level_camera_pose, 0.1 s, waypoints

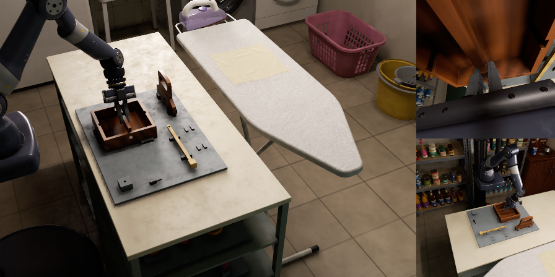R -323 1121 1453, 17 85 -50, 91 7 41, 11. Base. Camera 1198, -1 64 77, 100 2 0
R419780613517585450591507541011 B500500500

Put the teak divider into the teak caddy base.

R419782613519585451591503542000 B500501500
